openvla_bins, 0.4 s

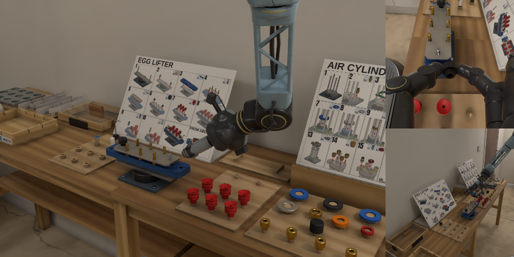R 5 53 1163, -63 36 69, 61 -32 73, 21, tips 0 -23 176, 30 103 173, 0 21 178, -30 100 175. Base. Camera 1381, -1 -93 -36

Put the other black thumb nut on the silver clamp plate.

112 142 125 150 116 157 10 128 128 128 128 128 128 128 128 128 128 128 128 128 128 128
